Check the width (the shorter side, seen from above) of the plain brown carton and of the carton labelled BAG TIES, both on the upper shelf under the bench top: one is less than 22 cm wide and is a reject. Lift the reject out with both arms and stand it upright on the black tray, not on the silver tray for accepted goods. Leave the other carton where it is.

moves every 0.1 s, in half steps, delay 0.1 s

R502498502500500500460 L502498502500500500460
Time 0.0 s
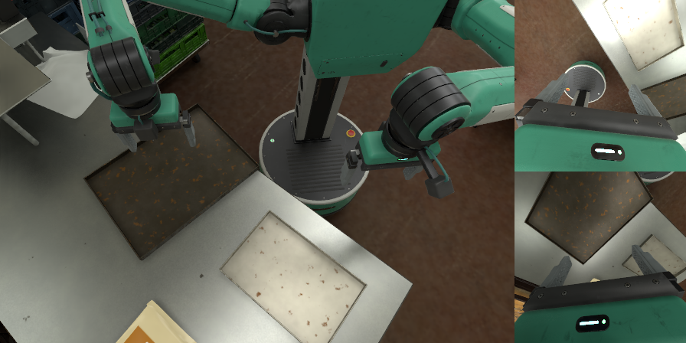C563 R448646338501600501600499509110e417604426 L553641316500600500400500490110e634614354

R506504494496500502460 L504508504500496500460e500500500
R512514482492498504460 L506526506502490500460e508494502
R522530464484496508460 L508552508506482500460e512508498
R535544446474494510460 L510576510510472500460
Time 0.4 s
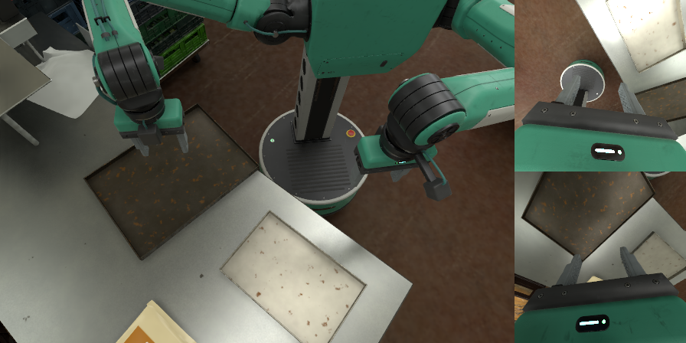C563 R449649335499600496599502510060e417604425 L554646317500600502401500485070e635613354

R539552434470494510500 L512590514512466500500
R541556430468492510500 L512592516512466500500
R541558430466492508500 L512590520512466500500
R541556432466490506500 L510588524512466500500
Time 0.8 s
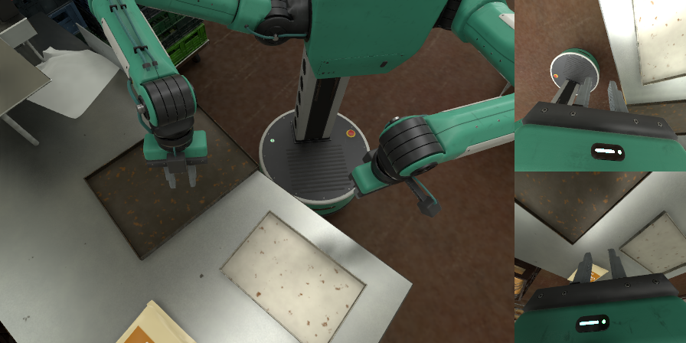C563 R458662320492596474598512514030e419603418 L556666320499599511408503461030e640622352

R541554432466490504500 L510584524512466498500
R541554430466490500500 L510584526512466498500
R543552429466490496500 L510580530512464500500
R545552427466488492500 L510576532512464500500
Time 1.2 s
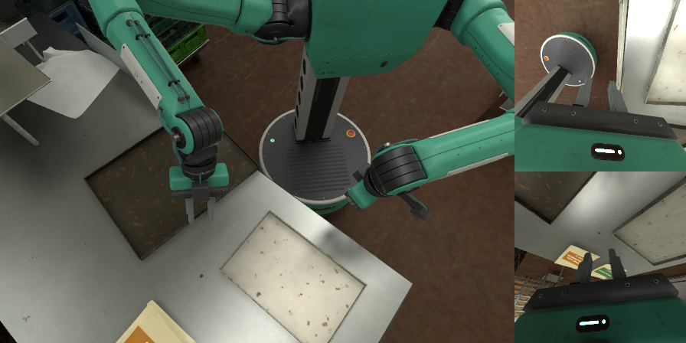C563 R466675304493587451597517517030e421603409 L557685325496598519422509438030e644633350

R545548429468488488500 L510572532512466500500
R543544431470488484500 L508570534512466500500
R541538436470488482500 L506564538514466500500
R539530444472490480500 L508560538514468498500
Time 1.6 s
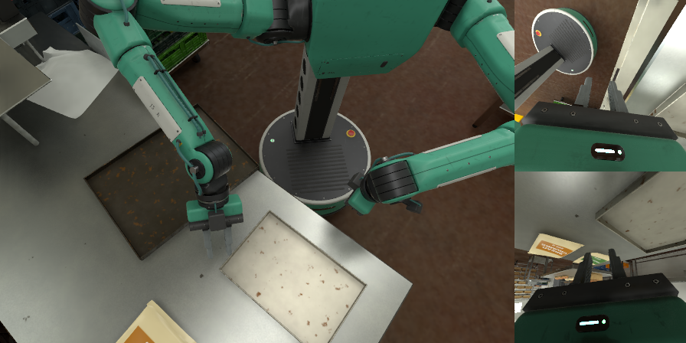C563 R475686288505574433597512522030e424608398 L559702332490596527441516421030e650644350

R530516462472494478500 L508556538514468498500
R520502486472498476500 L506552540514466500500
R502486518472500478500 L506550540514466500500
R483470548470504484500e449582579 L504546540514466500500
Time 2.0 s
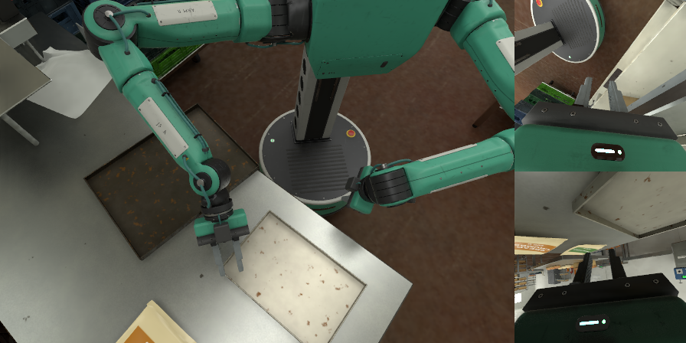C563 R481689282519557420597501523030e420621395 L560715340483593534463526411030e656653352

R471464570468508488500e455582595 L504542540514466498500
R467466580470510492500e461586610 L504536538514468498500
R463468584472510496500 L504534536514466500500
R459472584476510500500 L504532534514466500500
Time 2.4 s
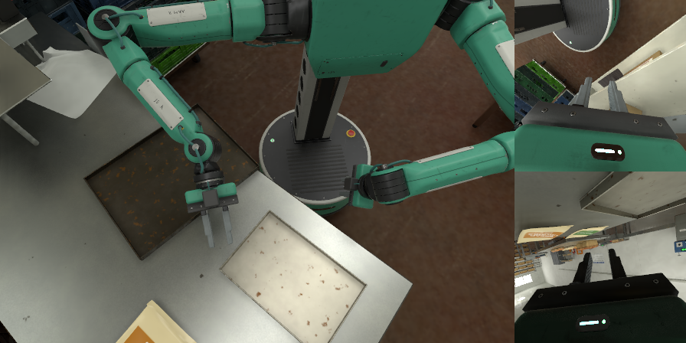C563 R474683297517537409598498518030e410640416 L560724349475589538487536407030e661661354

R457474583478508504500 L504528534516468498500
R455474583478506506500e518608628 L504524532516468498500
R451472581476506508500e528586628 L504520528516466500500
R447470579474508510500e543576619 L504518526516466500500
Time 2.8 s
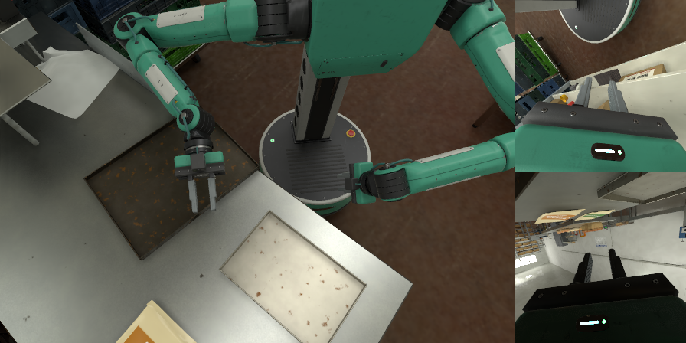C563 R463677315511521403599503512030e410666445 L560730355465585540511547412030e666667357

R447470577472510510500e553574617 L504516522516468498500
R445468575470510508500e565576611 L504514520516468498500
R447468575468508510500e575572603 L504510516516468498500
R449468579468506510500 L506508512516468500500
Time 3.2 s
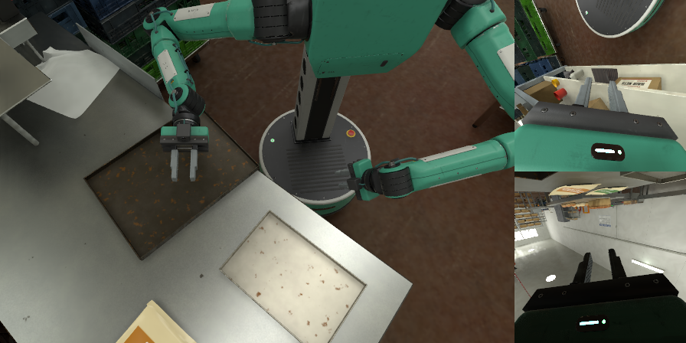C563 R451671332503501400599512503030e421683472 L561734360456580541533557424030e672671361

R457468583468504510500 L506506510518468500500
R465466586470502512500 L508506508518468498500
R475466590472500514500 L508502504518468498500
R485466592476498514500 L510500500518468498500
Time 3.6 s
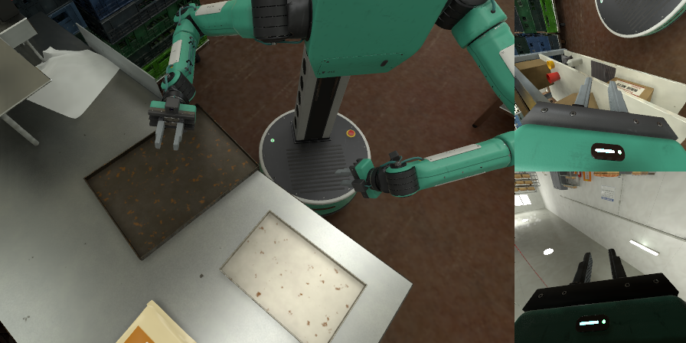C563 R441664351502478402598521497030e440694493 L562736362446575539550565443030e677674364

R497466594478496514500e585520561 L512498496516470500500
R503470596478496514500e589520553 L516496494516470500500
R507476596480496514500e591516549 L518494490518468498500
R511482598482496514500 L518492488520468498500
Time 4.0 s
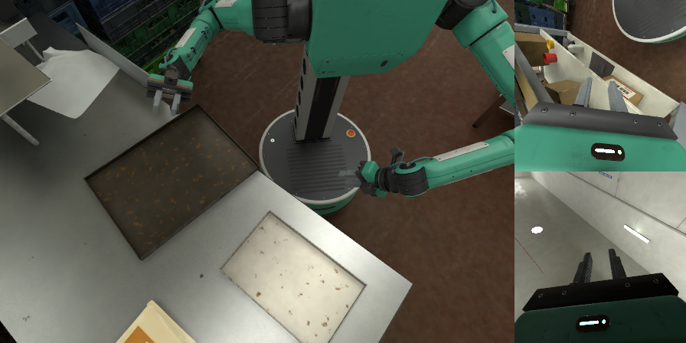C563 R440657372507463407595530495030e459698508 L565735360438570535562571466030e684676369

R515488598482496514500 L520492484520468500500
R519490596482496514500e606528521 L522490482518470500500
R525494594482496514500e612544503 L524490480518470500500
R531498592482496512500e612542495 L526490478520470500500
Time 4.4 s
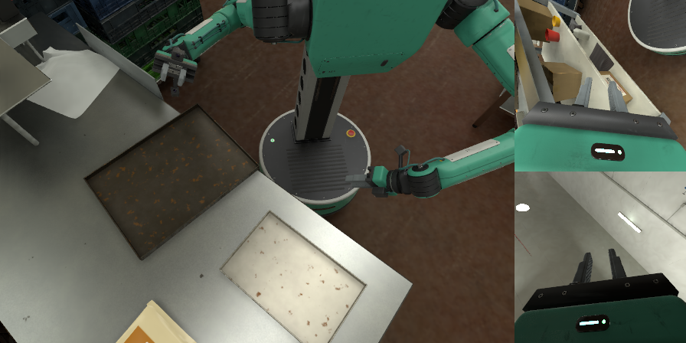C563 R444655394514453413591540493030e482701517 L569733357430566529567574493030e690675373

R535496592484496512500e608540485 L528488476520470500500
R537496590484496514500e596528485 L528488474520470500500
R531498574486496514500e570512491 L524490478516476500500
R521498554490496510500 L516492486512482498500
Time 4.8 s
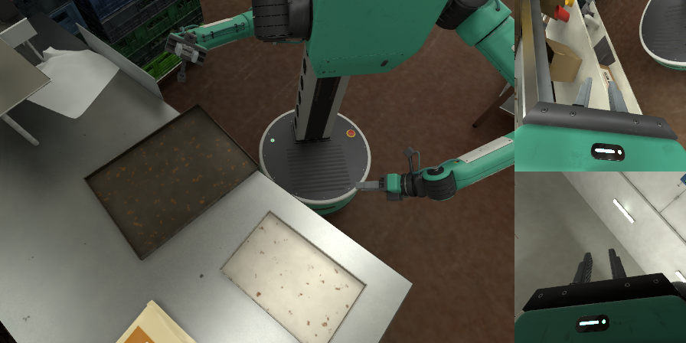C563 R451655413521445419587548490030e506709515 L575731351424561522565573520030e696675378

R512498530 L508494492506490498500
R502498512496498502500
hold
R498498500
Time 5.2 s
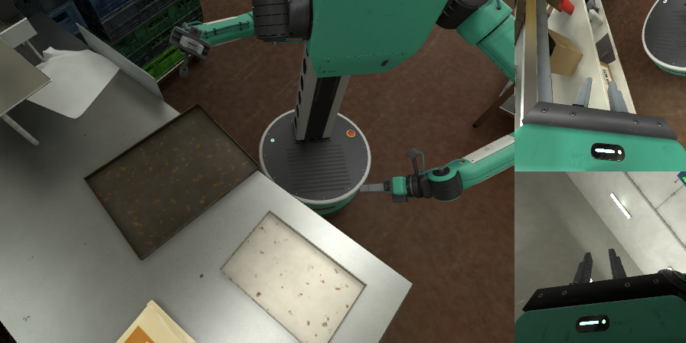C563 R454654419524443422585551490030e513709515 L577731349423561520564572527030e698673379

hold
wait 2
R500498504 L500498504
hold
hold
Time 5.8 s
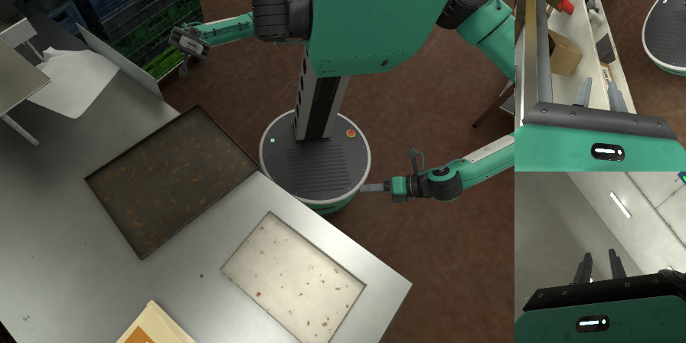C563 R454654419525443422586551490030e512709515 L577731350423561520564572526030e698673379

hold
R498500502
R498506502e500508500 L500506502e500512502
R500518502e500520500 L500516502e500524502
R500530502e500532500 L500528500e500532500
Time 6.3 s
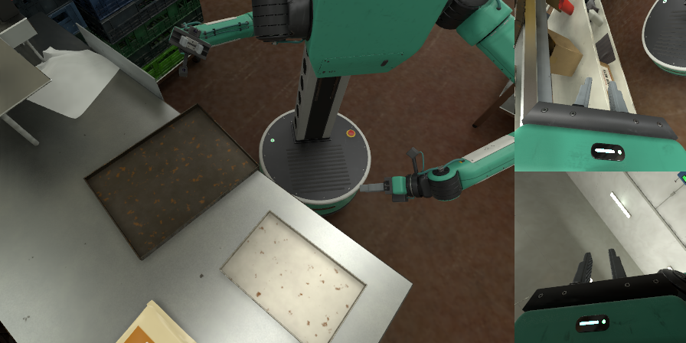C563 R454655419525443422586551490030e512709515 L577731350423561520564572526030e699674380

R500538502e502538500 L500536500e500538500
R500546502e504540498 L498546502e498544500
R500546502e504540498 L498546502e498544500
R500540502e502538500 L500540502e500540500
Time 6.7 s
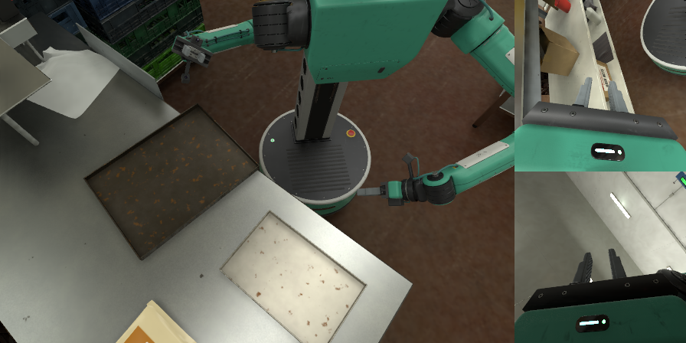C563 R454664419524443422586551490030e513717515 L577740350423561520564572526030e698683380

R500534502e500536502 L500534502e502536500
R500536502e500538502 L500536502e500538500
R500536502e500538502 L500536502e500538500
R500538502e500538500 L500538502e500538500
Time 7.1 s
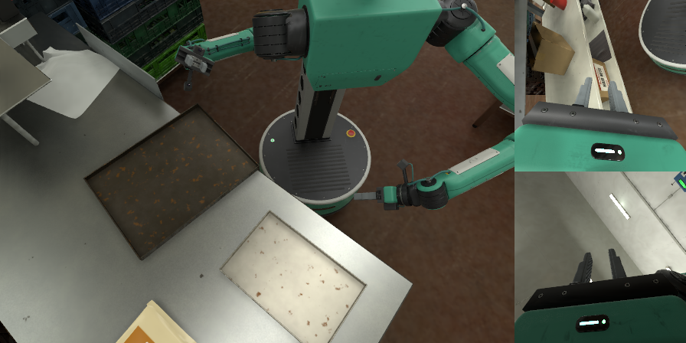C563 R454672419524443422586551490030e513726514 L577749350423561520564572526030e698691380

R500536502e500538500 L500534500e500536500
R500534502e500538500 L500532500e500536500
R500536502e500538500 L500536502e500538500
R498538502e500538500 L500538502e500538500
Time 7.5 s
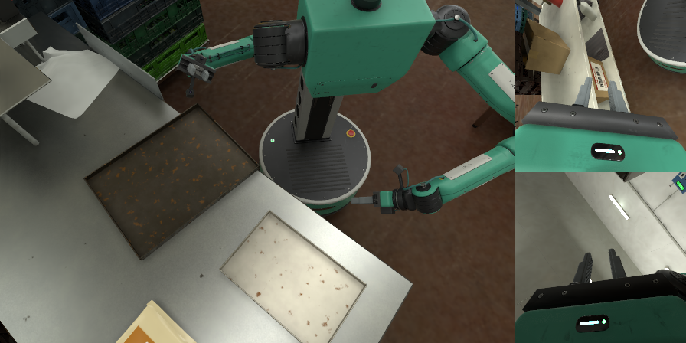C563 R454681419524443422586551490030e513734514 L577757350423561520564572526030e698700380

R498534502e500536502 L500534502e500536500
R500532502e500536502 L500532502e500536500
R500536502e502538502 L500536500e500538500
R500538502e502538500 L500536500e500538500
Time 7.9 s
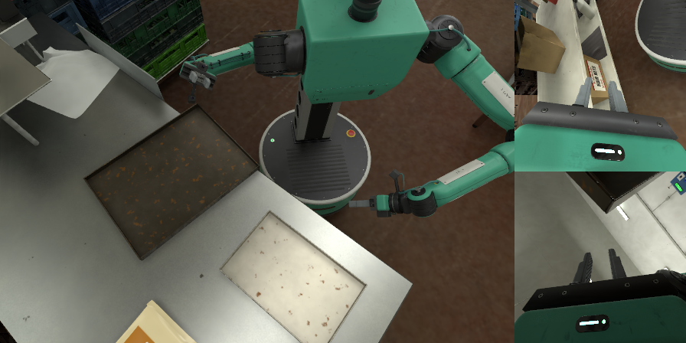C563 R454689419524443422586551490030e513742514 L577765350423561520564572526030e698708380

R500536502e500536500 L500534502e500536500
R500530502e498536502 L500530502e502534500
R500520502e494532504 L500520502e502528498
R500510502e496518504 L500508502
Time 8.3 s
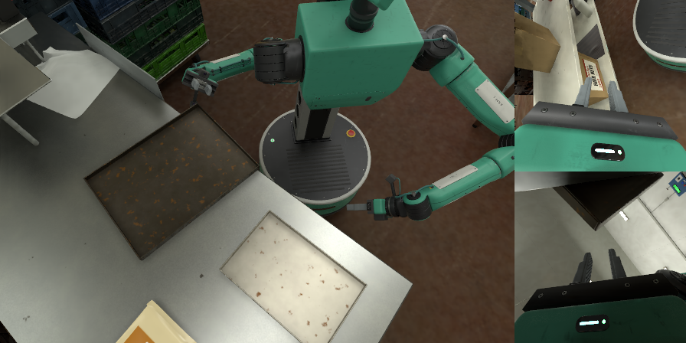C563 R454697419525443422586551490030e513750515 L577773350423561520564572526030e698716380

L500500500
hold
hold
hold
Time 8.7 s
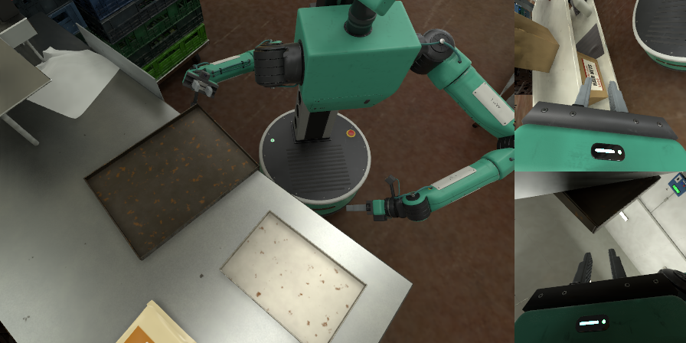C563 R454698419525443422586551490030e512752515 L577774350423561520564572526030e699718380

R496508504502502500500 L496504500502498498500
R492518510504504504500 L494510498506498494500
R486534516506506508500 L490520494510496488500
R482550520508508510500 L484530492514492482500
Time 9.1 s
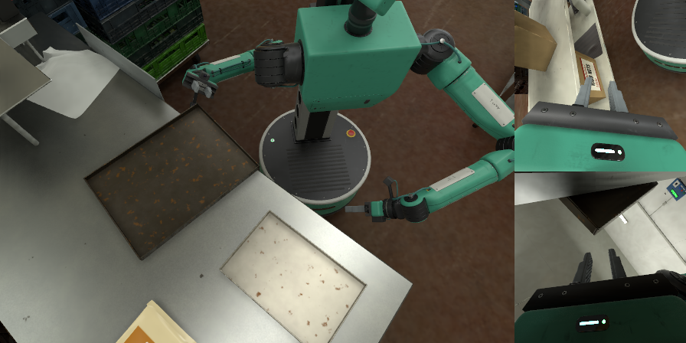C563 R452701420524445420584553489030e513752515 L576776349425563521566569529030e697717379

R476566522512510514500 L478538492518488476500
R470574522514512518500 L474540490520488474500
R464576518514512518500 L470538490522486474500
R462576510514512518500 L468536492520482476500
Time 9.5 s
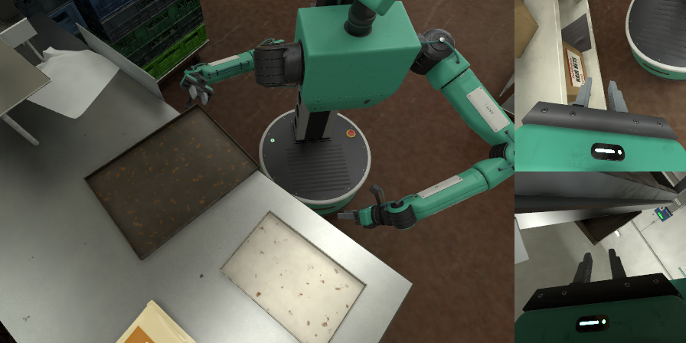C563 R447716425523455414576563488030e515752516 L571784347435571525573551545030e688715370

R462576504514514520500 L466532496520482476500
R460574500514514520500 L464530496520482478500
R454572491512514520500e474524482 L460526496520480480500
R450568485512514522500e468528478 L458522499522478480500
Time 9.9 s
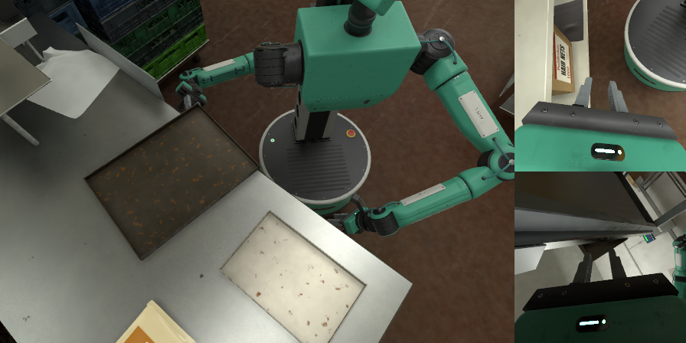C563 R438733425520467408565575488030e512754514 L563792345443577529573530562030e675714362

R446560479512512524500 L458518501522478480500
R444552473512512524500 L458514501522480482500
R440544465510510524500 L456510501524480484500
R438536459510510526500 L456508503526480486500
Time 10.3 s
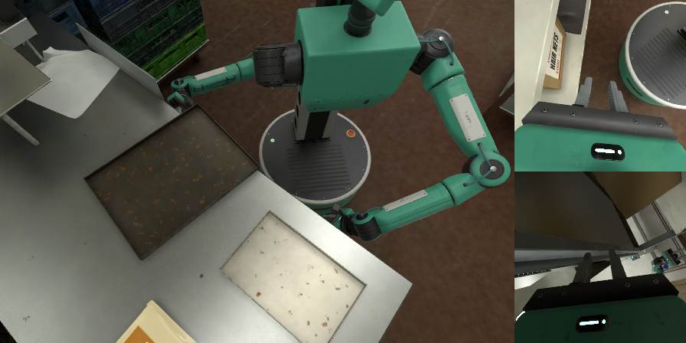C563 R426746420517478404549586489030e503760509 L554796345449579535564508576030e662714357

R437526453510508526500 L456504503526480486500
R439520451510508524500 L458500505528480486500
R439514449508506522500 L460496506528480488500
R441508449508506520500 L462492506528482490500
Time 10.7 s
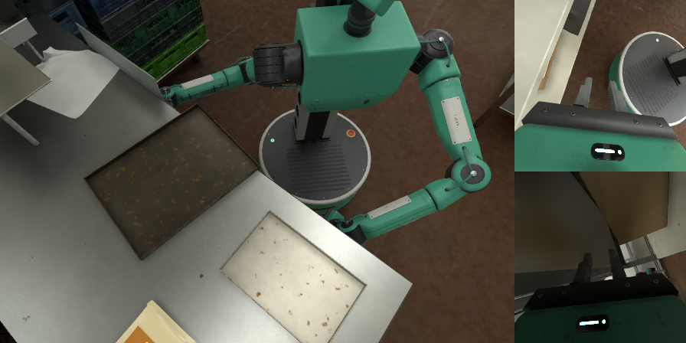C563 R411752409515488402531595493030e489763503 L544797345451576544551484584030e649717354

R441504447508504520500 L462488506528484490500
R441500447508504520500e432502461 L464484506530484490500
R441496445508502516500 L466482508532484490500
R443494445508502514500 L470480508532486490500
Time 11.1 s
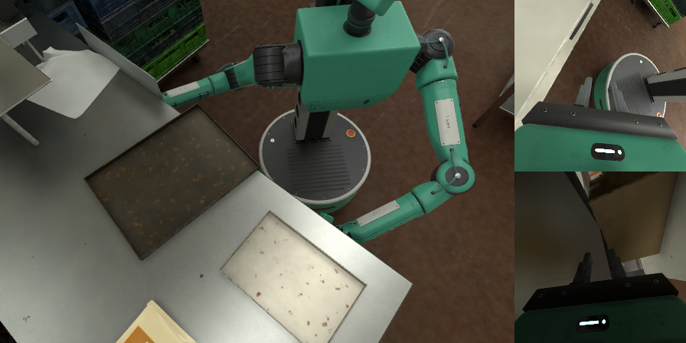C563 R398754397514495401516599498030e474764495 L535794346451568554538461584030e640719354

R443494445506502514500 L474478508530486492500
R443494443506502512500 L476476510532488492500
R445496443506500508500 L478476510534490492500
R447500441504500506500 L480474510534490492500
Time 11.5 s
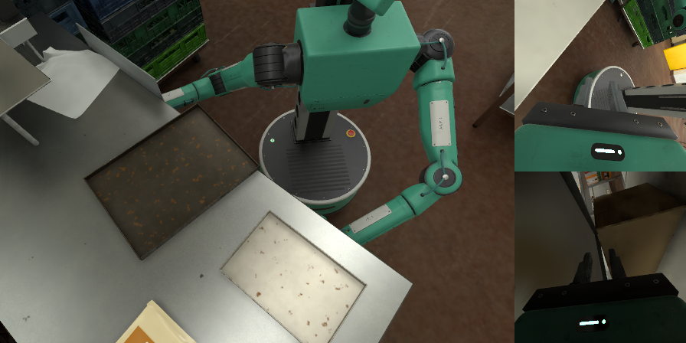C563 R385753384514502401507600503030e458762486 L529790348449556565527438574030e633722354

R449504439504502506500 L486472510532490492500
R451504437504502506500 L486472510534492492500
R455508435504500504500 L488472510534492492500
R459512431 L492472512534494492500
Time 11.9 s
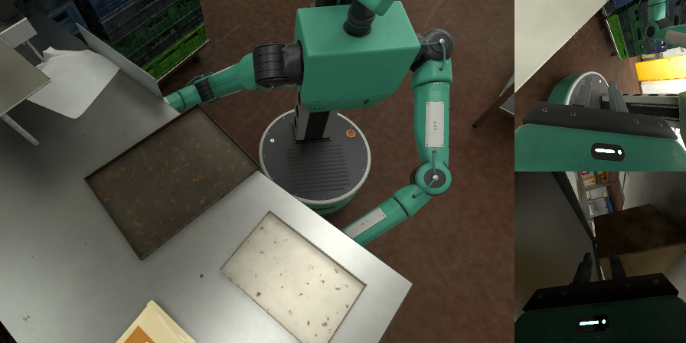C563 R373755370515505401503600505030e445759474 L525784349447541574518420557030e627725356

R467514430502502502500 L496472514534496492500
R473516430 L496472514534496494500
R477518428500502502500e475500428 L498468514536498494500
R481520426 L500468516536500492500
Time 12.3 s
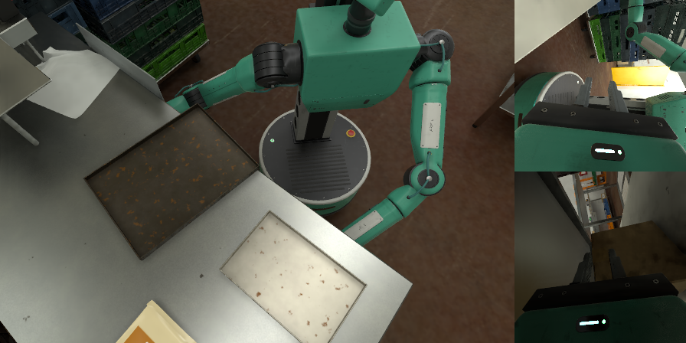C563 R366759353514506401501600506030e436756460 L524778352446523581511407534030e624729357

R487524424 L504468516536500492500
R491522426500504500500 L508466518534500494500
R493524432 L510468518532500494500
R495522440500504500500 L510470516530502494500
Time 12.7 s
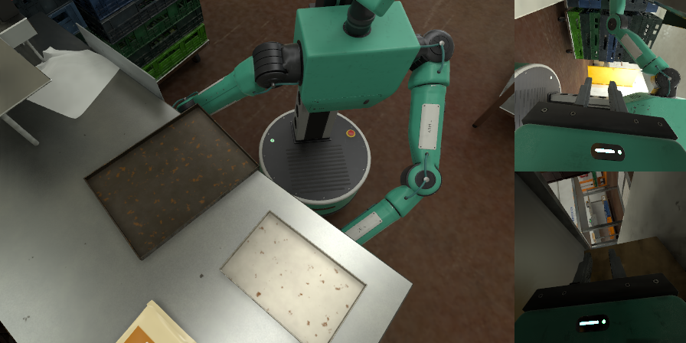C563 R363765336513506401501600506030e433756445 L525771355446503584506401508030e623732359

R497518450 L510474512526502496500
R498512460 L508480510520502498500
R500508476500502502500 L506486508512500498500
R500504486 L504490506508500498500
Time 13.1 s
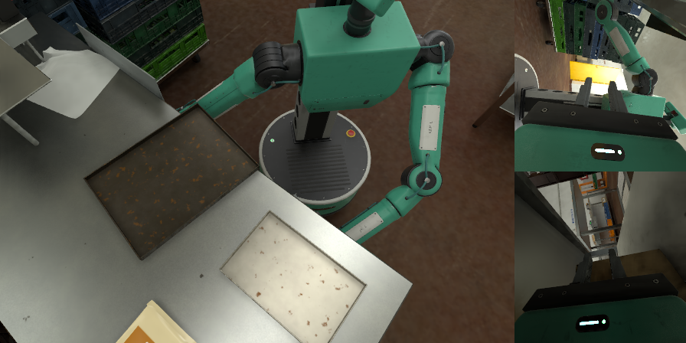C563 R362770326512505401501600506030e432755433 L526766358447490584503401490030e625735360

hold
hold
hold
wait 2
R504496500
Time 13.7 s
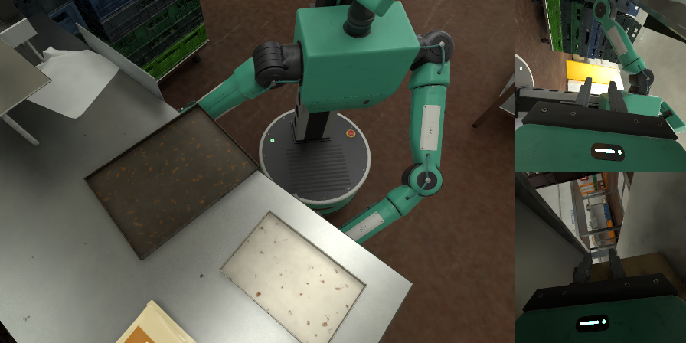C563 R362770324511506401501600506030e432755431 L527766358447488584503401488030e626735360

hold
R504496502
L502498502
hold
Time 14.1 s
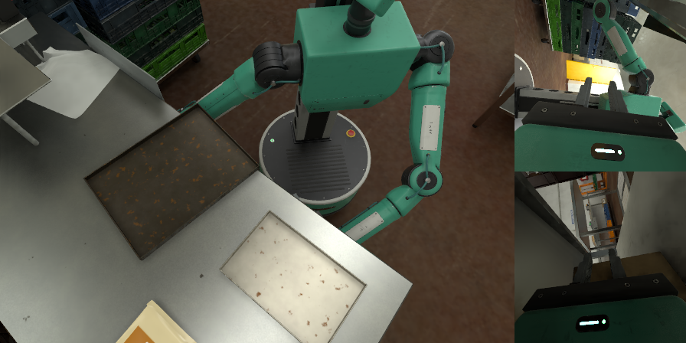C563 R363770324511506401501600506030e432755432 L527766358447488584503401488030e626735360

hold
R508500502504500498500
R514506504508500496500
R524514506516498496500
R534518506522498496500e498498532 L502500504498500500500
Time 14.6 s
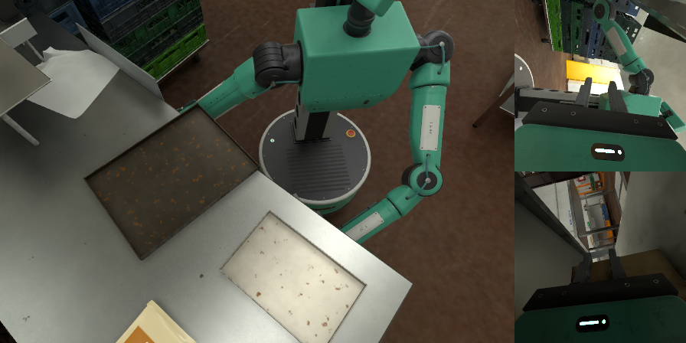C563 R364771325512509401502600509030e432755434 L527766358447488584503401488030e626735360

R540516504520496496500 L502500504496500500500
R546512499514496496500 L504502502496500500500
R552506489508494498500 L504502502496500500500
R562500479502490500500 L502502502496500500500
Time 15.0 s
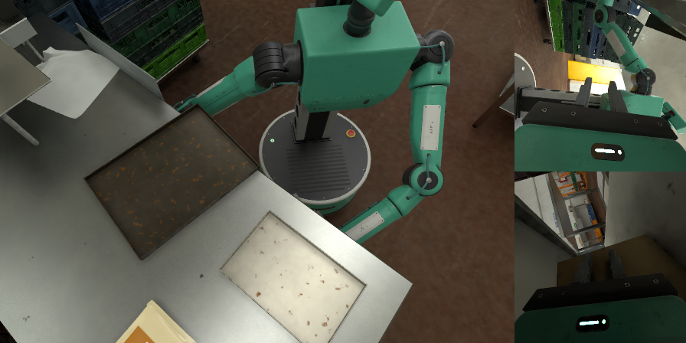C563 R372775325514522404505597523030e432755441 L527766358447490584503401490030e626735360

R570498473500488500500 L502502502496498498500
R576496471500486500500 L502500504496498498500
R580494473500484502500 L504500504496500500500
R582494475498486502500 L504502502496500500500
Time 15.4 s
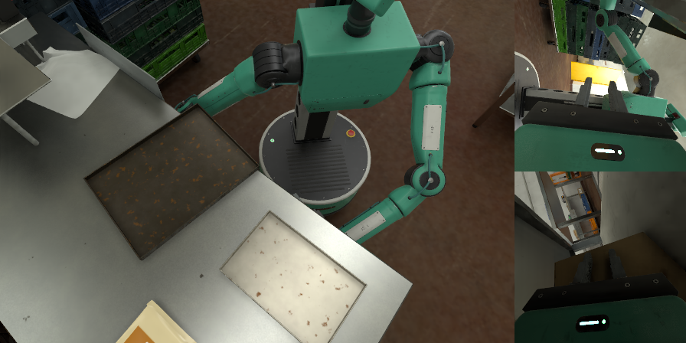C563 R387776320523524406503597525030e433757443 L527767359447493584502400492030e628734359

R582496477498486500500 L504502502496500500500
R582498481500486500500e512514494 L504500502496500500500
R582496483500486500500e512514494 L502500502496500498500
R582496485500486500500e510510494 L502500504496500498500
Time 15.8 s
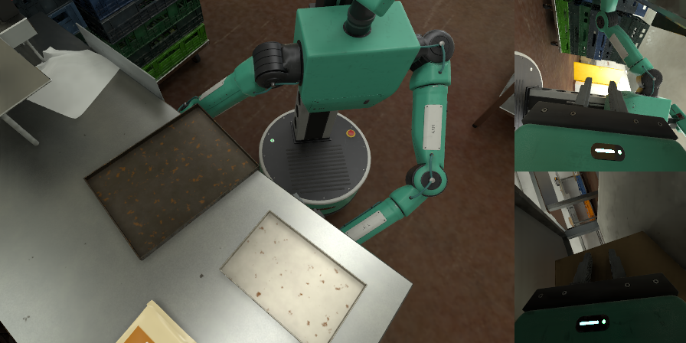C563 R404776314533524408500597525030e435759443 L528768359447495584501400495030e628734359

R584496485500484500500e508508494 L502502504496498500500
R584496489500484502500 L504502502496498500500
R584496491500486502500 L504502502496500500500
R582496493500486500500 L502500504496500500500
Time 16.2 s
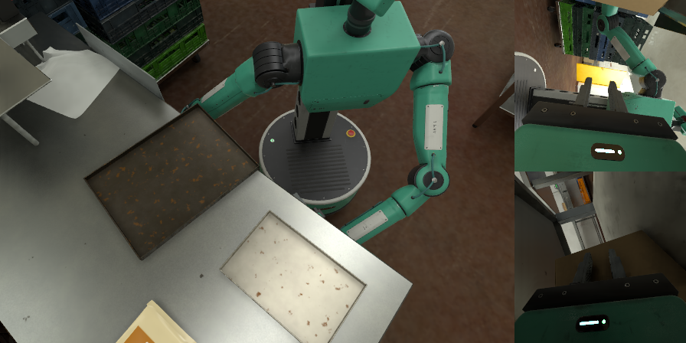C563 R423776311543524413497597525030e437761443 L528769359446498584501400498030e630733359

R582496495498486500500 L502500504
R578498499498486500500 L504500502496500498500
R568498501500488500500 L504502502
R554496501500490500500e508508494
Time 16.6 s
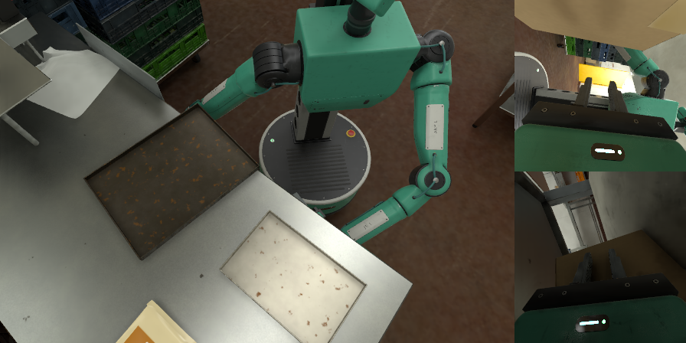C563 R440776309551523417495597524030e439762443 L528769359446501584500400501030e630732358

R538498502
R524498502500496500500 L502498502498500500500
R512498502
hold
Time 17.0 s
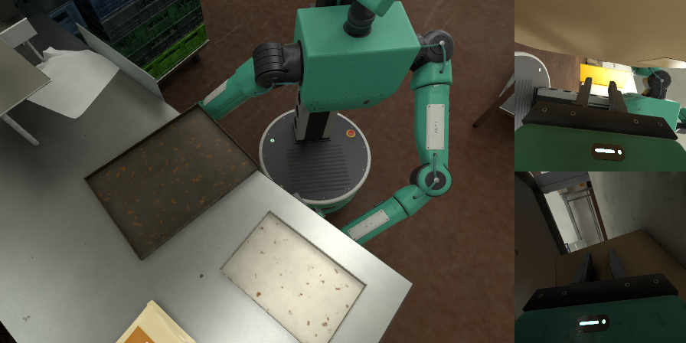C563 R449776309556524420494597524030e440763443 L528769359446502584499400502030e631732358

hold
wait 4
R498498498500502502500 L498496490
R496498494500504502500 L492494478500502500500
R492500490500508500500 L486494468500504500500
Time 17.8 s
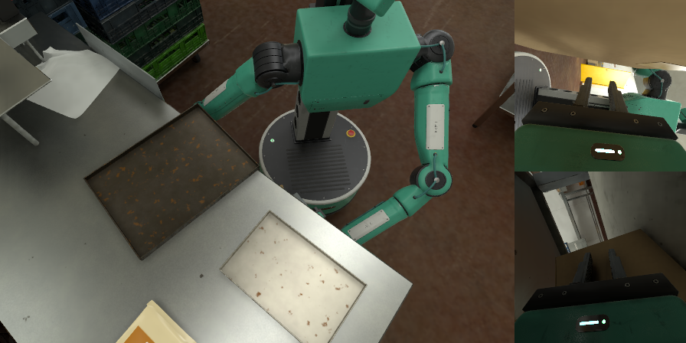C563 R449776309555524420494597524030e440763443 L528769358446502584499400502030e630732358

R492500490498510500500 L482494466500504500500
R504498496 L478494476
R518496502 L474496490500502502500
R522496506 L478498498
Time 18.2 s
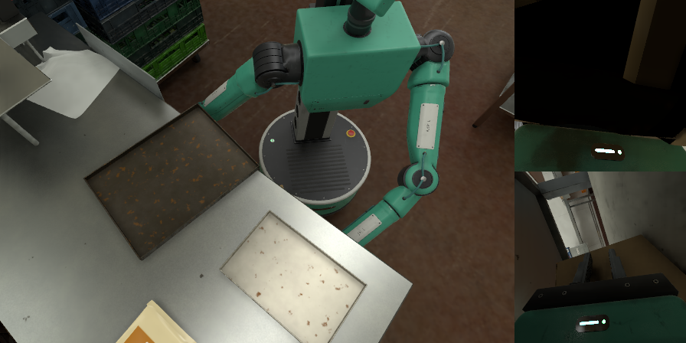C563 R448776307551523417495597524030e441764442 L524768351448502585499400502030e619731358

R528496504 L476496504
R524490500502504502500 L480488510502506500500
R524482498 L484478512
R524474500 L484470512
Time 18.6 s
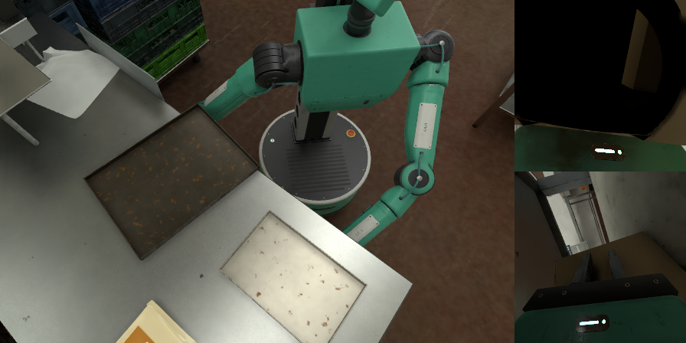C563 R449775308553522418495597523030e441764443 L522768349445502584500400502030e618731359

R524472502 L484468512
R522482502 L484476512
L484484512
hold
